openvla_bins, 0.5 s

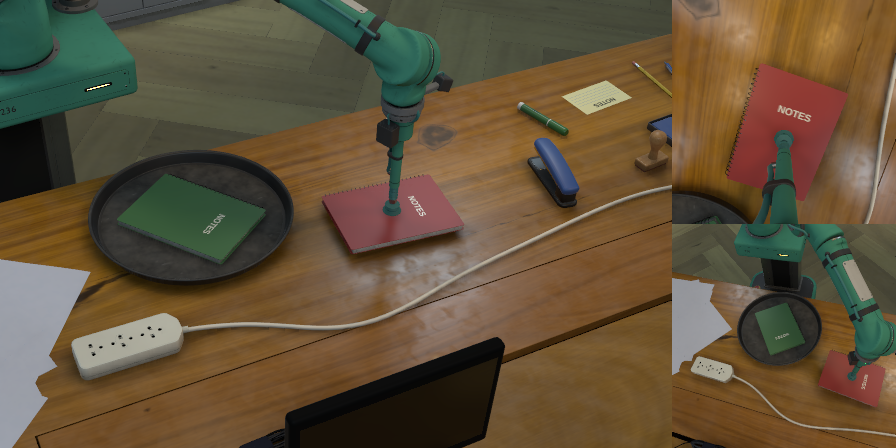R 97 -24 1769, -4 76 65, 75 45 -48, 0. Camera 1148, 4 -76 -65

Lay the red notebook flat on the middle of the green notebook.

129 96 100 128 128 128 0
